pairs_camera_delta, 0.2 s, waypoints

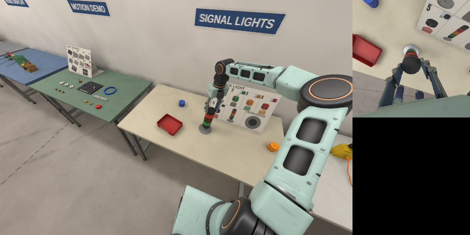R 228 -53 763, 0 65 76, 98 -15 12, 55. Base. Camera 763, 0 -65 -76

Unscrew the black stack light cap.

position x=-1 y=-1 z=+1 grip=+13 | base forward=+0 left=+0 turn_left=+0.0
